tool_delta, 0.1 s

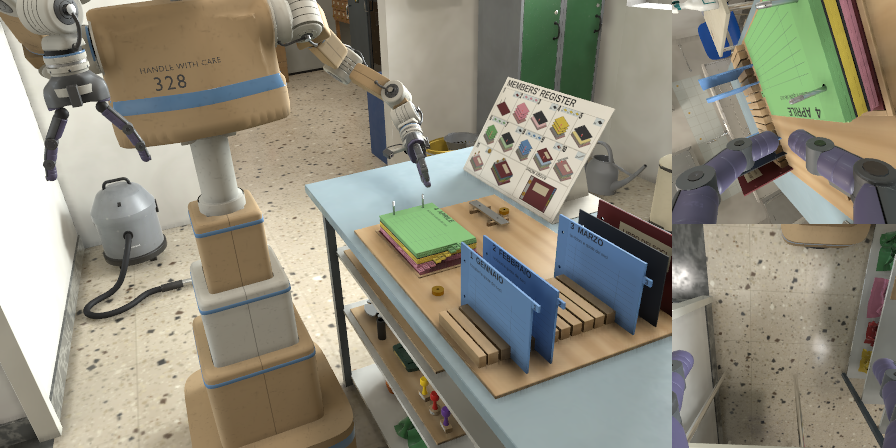R -421 285 850, 0 100 0, 94 0 34, 126, tips 0 -74 146, 0 74 147. L 173 561 1288, 11 44 -89, 16 88 46, 6, tips 0 11 146, 0 -12 146. Base. Camera 679, -5 46 89, 99 10 0

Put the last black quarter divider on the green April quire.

R500500500 L445494509496503526501t500500500i500500500 B500500500
